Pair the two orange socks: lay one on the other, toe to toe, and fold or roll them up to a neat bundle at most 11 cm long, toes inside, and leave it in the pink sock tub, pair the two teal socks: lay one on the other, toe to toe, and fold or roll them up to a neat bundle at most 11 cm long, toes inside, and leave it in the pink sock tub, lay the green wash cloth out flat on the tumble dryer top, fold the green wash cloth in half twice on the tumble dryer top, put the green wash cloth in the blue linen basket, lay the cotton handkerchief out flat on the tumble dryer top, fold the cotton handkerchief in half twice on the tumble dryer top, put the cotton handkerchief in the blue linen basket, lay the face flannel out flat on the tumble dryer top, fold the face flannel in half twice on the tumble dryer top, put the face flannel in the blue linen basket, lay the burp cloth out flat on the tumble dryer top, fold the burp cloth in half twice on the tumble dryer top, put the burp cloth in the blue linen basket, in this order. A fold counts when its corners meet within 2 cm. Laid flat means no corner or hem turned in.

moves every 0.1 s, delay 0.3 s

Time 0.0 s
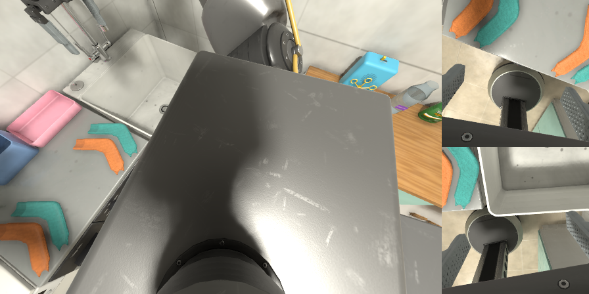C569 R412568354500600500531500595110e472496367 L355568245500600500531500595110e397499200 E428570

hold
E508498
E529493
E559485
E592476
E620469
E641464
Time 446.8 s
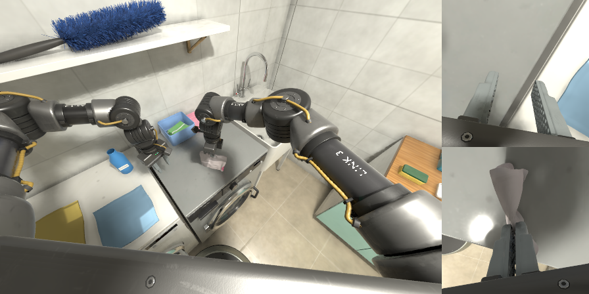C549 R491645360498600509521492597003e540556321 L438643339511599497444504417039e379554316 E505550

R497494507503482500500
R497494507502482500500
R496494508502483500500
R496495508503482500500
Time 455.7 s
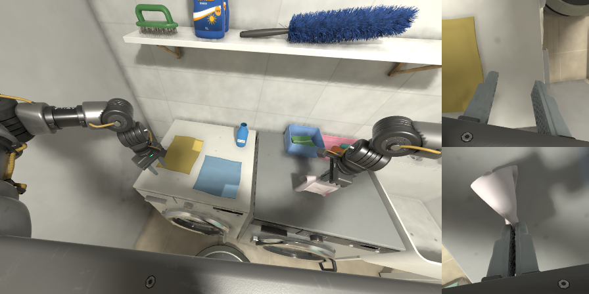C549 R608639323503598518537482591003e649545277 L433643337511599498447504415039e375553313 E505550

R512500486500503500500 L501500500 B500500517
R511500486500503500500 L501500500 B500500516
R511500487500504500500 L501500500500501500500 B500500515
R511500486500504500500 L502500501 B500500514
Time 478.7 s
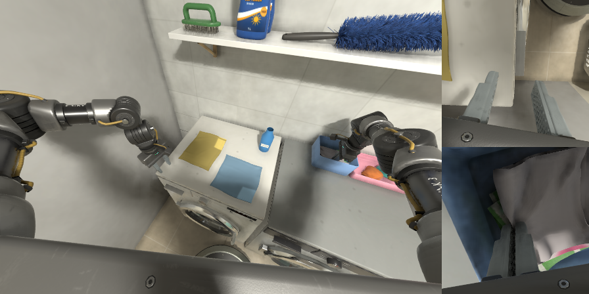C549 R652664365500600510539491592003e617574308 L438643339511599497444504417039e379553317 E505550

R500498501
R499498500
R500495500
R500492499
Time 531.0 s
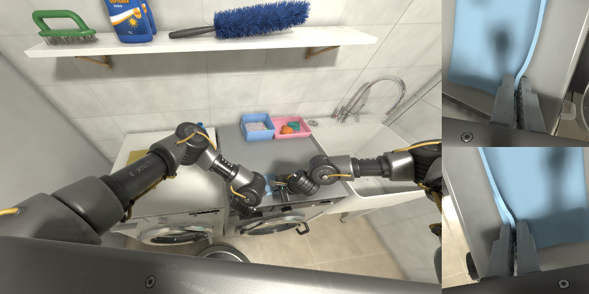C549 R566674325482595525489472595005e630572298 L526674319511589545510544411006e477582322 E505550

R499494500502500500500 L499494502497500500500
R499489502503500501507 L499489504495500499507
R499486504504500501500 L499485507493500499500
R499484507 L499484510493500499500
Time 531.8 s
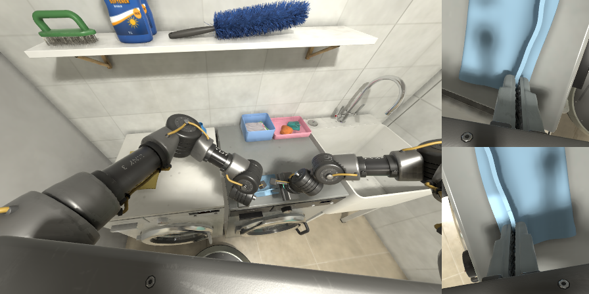C549 R565668327481593530489468594003e632569297 L525668322512592536511535407003e471577326 E505550

R498489516495500499500 L498489516496500500500e489486507
R498489517495500500500 L498489516495500499500
R498491517495500500500 L498491517495500499500
R498492519495500499500 L498492519495500499500
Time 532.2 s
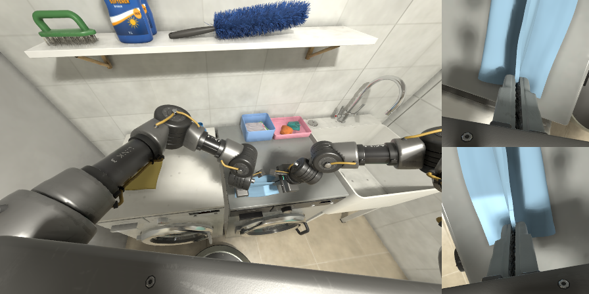C549 R565662332481595525489472595003e629563301 L524662328512595529511528405003e465572330 E505550

R497493519495500499500 L497494519495500500500
R497494519496500499500 L498494518495500499500
R498496517496500500500 L498496517496499499500
R499498513497500500500 L498497513497500500500
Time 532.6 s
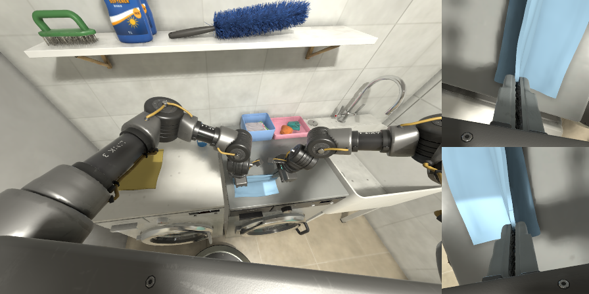C549 R564658340482597518488479597003e624558305 L523658335513597523511521403003e460567332 E505550

R499499508498500500500 L499498508498500500500
R500500502 L500500502
R500501496501500500500 L500501497501500500500
R501502491503500500500e506499496 L501503491503500500500
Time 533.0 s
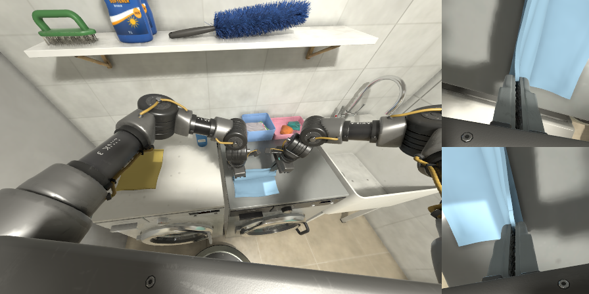C550 R563656347482598513488485598003e619557309 L523656342514598517511515402003e457566333 E505550

R502504487505500500500 L502504487505500501500
R502505486505500500500 L502505485506500501500
R501506485505500501500 L502506485506500501500
R502507486506500501500 L501507486505500501500
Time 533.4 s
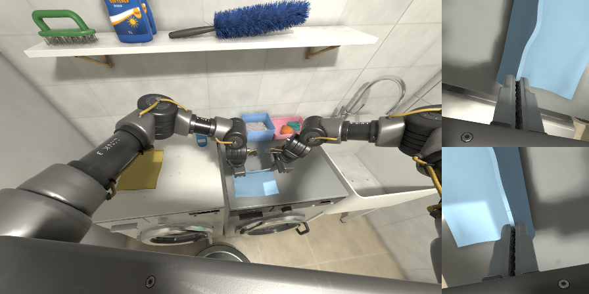C550 R563657346482597514488484598003e620557309 L523657341514597517511516402003e457566333 E505550

R501507487506500501500 L501508486505500501500
R502508487506500501500 L501508487506500500500
R501509487506500501500 L501509487506500500500
R502510487506500501500 L501510488506500501500
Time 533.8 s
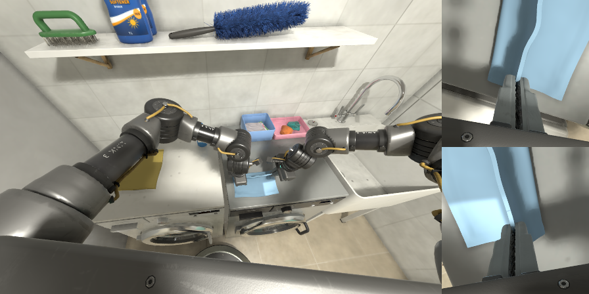C549 R563660340482596522488476596003e625560305 L523660335513596525511524404003e460569332 E505550

R501511488506500501500 L502511488506500501500e517507493
R501511489506500500500 L501511489507500501500
R501511490507500500500 L501511489507500501500
R501512490507500501500 L501511490506500501500
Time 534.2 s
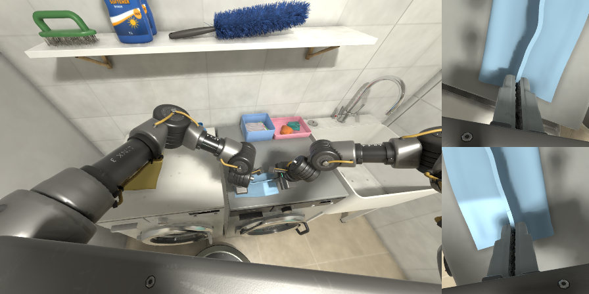C549 R564663335481593530489468594003e629565300 L524664330512593533511532406003e465573329 E505550

R501511491506500501500 L501511492506500501500
R501508494505500501500 L501508494505500500500
R500505496 L500506496503500500500
hold
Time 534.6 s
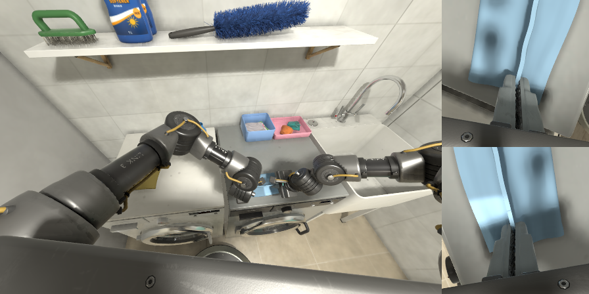C549 R565668330480590538489459591003e633571295 L524668325511590542510541409003e472576326 E505550

R500501500501500500500
Re498498502
hold
hold
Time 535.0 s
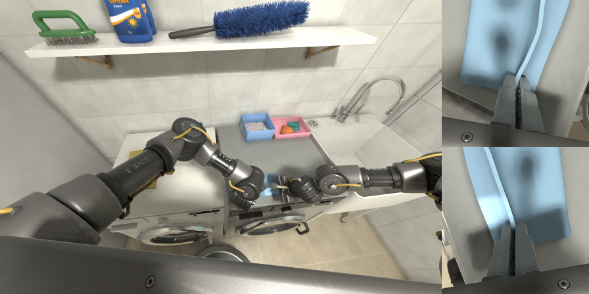C549 R565671328479588542490455589003e635575292 L525671324511588546510545411003e475579324 E505550

hold
R499500499 L500501498
R499501498 L500501497
R500502497 L500502496
R500502497 L500503496
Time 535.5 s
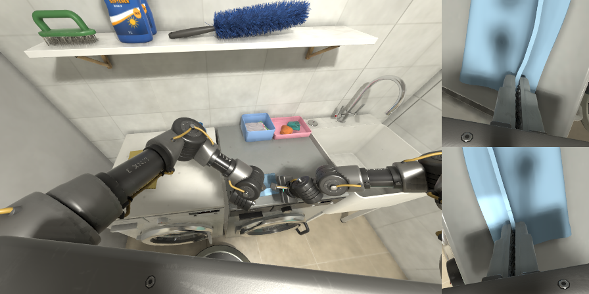C549 R565671328479588543490454588003e635574292 L525671324511588546510545411003e475579324 E505550

R500502498
R500501499
hold
hold
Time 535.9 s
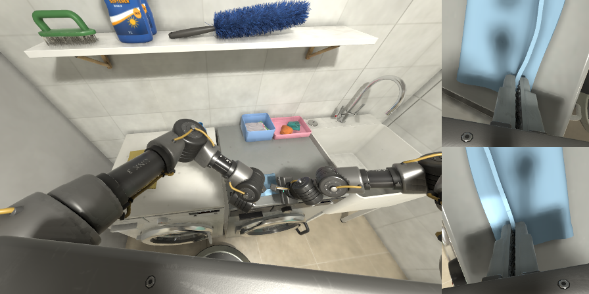C549 R565671328479588543490454588003e635575292 L525672322511588546510545411003e476580323 E505550

R500500500500500500514 L500500500500500500514
R500500500500500500513 L500500500500500500513
hold
hold
hold
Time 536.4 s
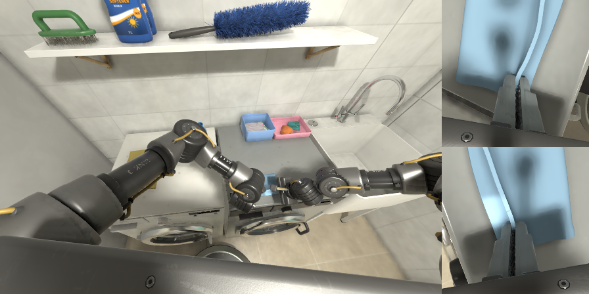C549 R565672327479588543490454588003e635575292 L525672322511588546510545411003e476580323 E505550

hold
R500499499500500500510 L500499499500500500510
R500498498498500500500 L500498497499500500500
R500497496496500500518 L501497496496500500518
R500495495494500499500 L500495495494500499500
R500494495492500499500 L500494495492500499500
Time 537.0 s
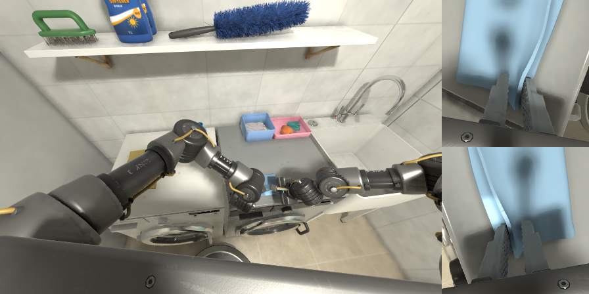C549 R565672327479588543490455588016e635575292 L525672322511588546510545411016e476580323 E505550

R500492497492500499500 L500493496492500499500
R500492499494500499500 L500492499494500499500
R500489499494500499500 L500488500494500499500
R500486499493500499505 L500486500493500499500
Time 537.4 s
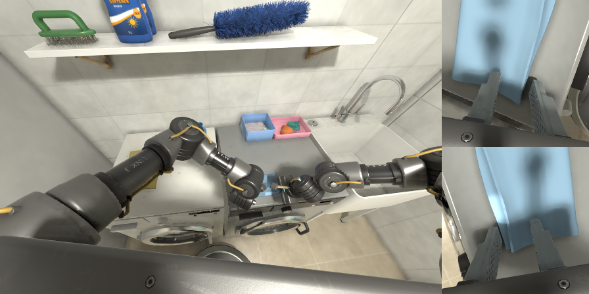C549 R565670325480591536489462592034e634572294 L525670320511591539511538408034e473579325 E505550

R500486500493500499500 L500487500493500499504
R500490500494500499497 L500490500495500500500
hold
L500498500499500500500
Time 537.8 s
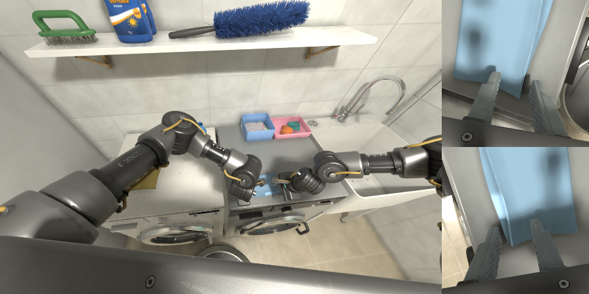C549 R565665325481594527489471595039e631566298 L525665320513595530511529405034e469575328 E505550

hold
hold
hold
L500500500500500500503
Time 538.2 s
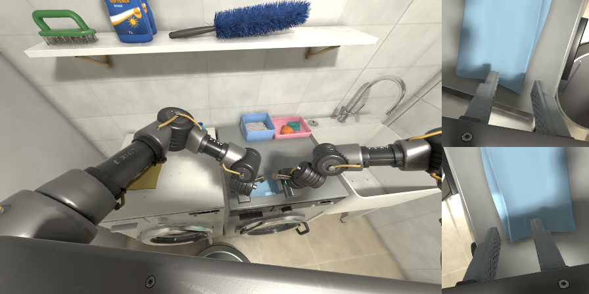C549 R566663325482596522489476596036e631563299 L525663320513596526511524404038e467573329 E505550

hold
R500499500 L500500499
L500500499500500500494
L499500500500500500496
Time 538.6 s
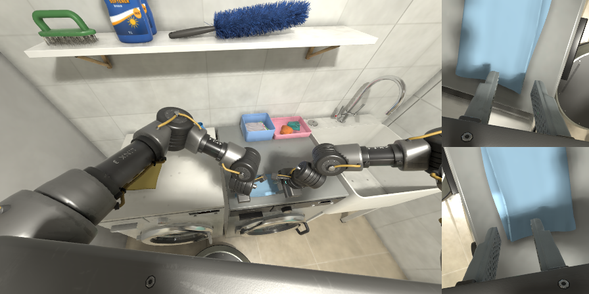C549 R566663325482596522489476596036e631563300 L525663320513596525511524404038e467573329 E505550

R499499500499502500500 L497499500
R498498501499505500504 L494497499500500499504
R495495503498510500500 L488494498499500498500e486494506
R493493503497514500500 L482492497498500497500e479492508
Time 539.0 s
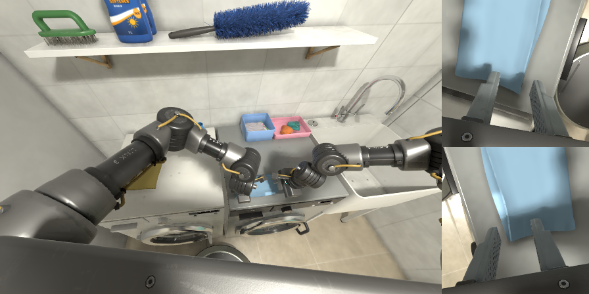C549 R565663325482596522489476596036e630563300 L525663320513596525511524404035e467573329 E505550

R491492504496516500500 L479491496498501497500
R490492504496517501500 L477491496498501497505
R489493504495518501500 L477491496497500497500
R488494503495518501500 L477491496497500497500
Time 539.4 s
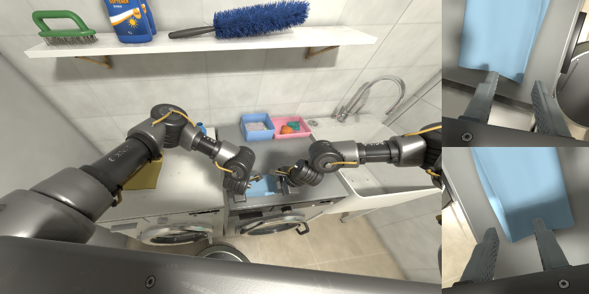C549 R564661326484596521502479598040e627561302 L520661319515596524512523403039e461571331 E505550

R487495503496518500500 L477492496498501497500
R486496503496518500504 L476492496498501497505
R486497503495518500500e479495514 L476493497497501497500
R486497503496518501500e479495512 L476493497498500497500
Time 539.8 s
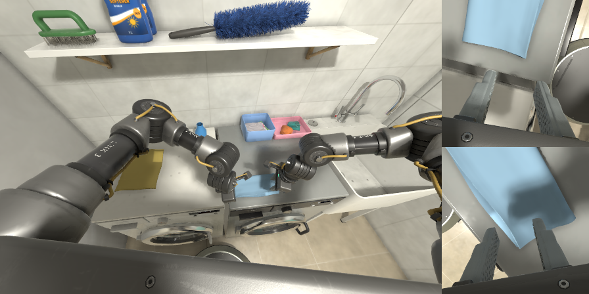C549 R559658327488598518527485595040e621559308 L511657317520596521512519402044e449570334 E505550

R485498503497518500500 L476494497498500497500
R484500503497518499497 L476494497498500497505
R483501503498518499500 L475495497498501497500
R482501502499518498500 L475495497498501497500
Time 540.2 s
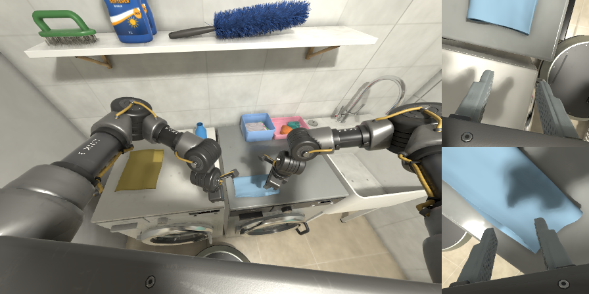C549 R554657329492599515551491585044e613558313 L501654316524595518512515402049e435569335 E505550

R481501502499518498500 L475496497
R479501502499518498500 L475496497499500498505
R478502502499518498500 L475496496499500497500e460498490
R477502502499518497500 L474495497498500497500
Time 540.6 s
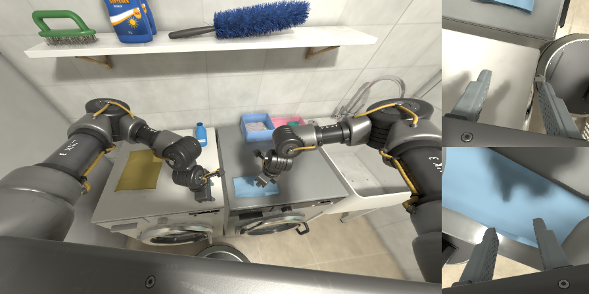C549 R547657330497599514572493569041e602559318 L491651314529595515511512401054e419569333 E505550

R476503501499518497500 L473496497498500497500
R475504501499518498500 L473496497499500497504
R475505501499518498500e464503505 L474497497499500498500
R476504502499516498500e464499504 L476497497499501498500
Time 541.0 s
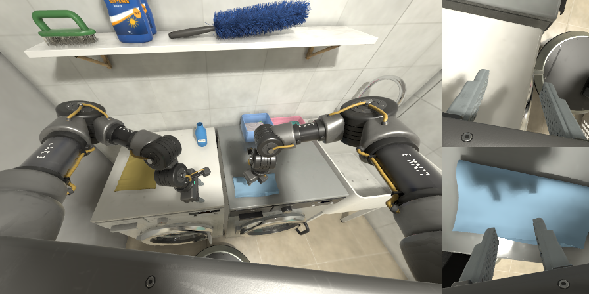C549 R537657331504599512587491548041e588561322 L480649313532594513512510401059e403568329 E505550

R481503501499512499500e473501502 L481499497499501498500
R487503500500508499500e482501501 L487499498
R495502500500504500500e492502500
R499501500500502500500 L499500500499500500504
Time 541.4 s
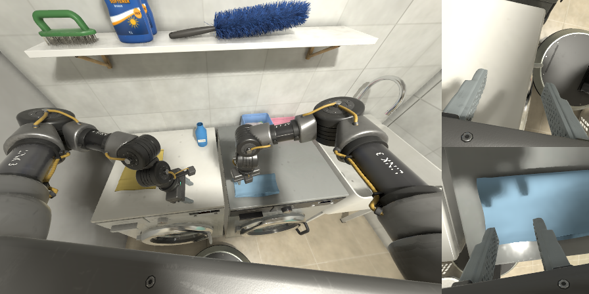C549 R527659331510599508596489525041e573562324 L469648312535593512512508401063e387568320 E505550

L501500500
hold
R500499500 L500500500500500500497
L500500500
